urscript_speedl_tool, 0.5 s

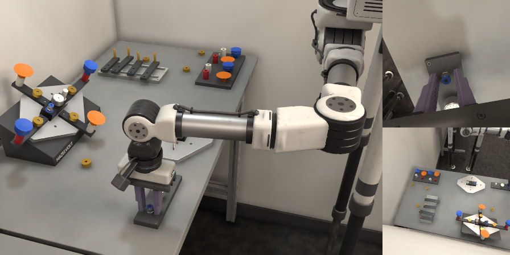R -96 679 698, 0 100 0, -96 0 29, 26. Base. Camera 1573, 0 56 83, 100 1 0

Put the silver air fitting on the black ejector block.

speedl(in_tool([0.000, 0.000, 0.000, 0.00, 0.00, 0.00]), a=5)
rq_move(255)
set_base([0.000, 0.000, 0.000])
